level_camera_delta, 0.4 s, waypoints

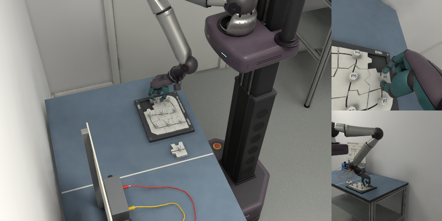R -26 1334 1294, -4 100 -1, -98 -4 18, 6, tips 14 34 123, 19 66 124, 6 43 74, -10 40 67, -22 39 60. Camera 1378, 0 74 68, 100 0 0

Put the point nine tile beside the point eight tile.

R518454448501456499510t501491501i496502501m500500500r499500499l500500499
